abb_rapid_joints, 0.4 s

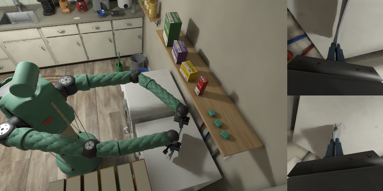R joints 91 -17 -92 28 -94 82 -50, 1006 289 164, 17 2 -99, -98 -8 -17, 5. L joints 87 49 -82 69 81 -84 -65, 984 506 164, 17 2 -98, -98 -9 -17, 4. Torso joints 669. Camera 1009 -177 1330, -30 53 -79, 86 51 2
T_ROB_R: MoveAbsJ [91.5,-17.2,-92.2,27.7,-93.5,81.7,-49.6], vmax, fine, tool0;
T_ROB_R: g_MoveTo 4.6;
T_ROB_L: MoveAbsJ [86.6,49.0,-82.3,68.8,81.1,-84.5,-65.1], vmax, fine, tool0;
T_ROB_L: g_MoveTo 4.4;
Set_torso [668.9];

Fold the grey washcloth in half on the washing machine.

T_ROB_R: MoveAbsJ [89.6,-11.2,-92.0,42.1,-97.1,81.0,-41.1], vmax, fine, tool0;
T_ROB_R: g_MoveTo 0.0;
T_ROB_L: MoveAbsJ [83.9,52.8,-82.1,75.8,80.1,-82.6,-61.7], vmax, fine, tool0;
T_ROB_L: g_MoveTo 0.0;
Set_torso [670.6];
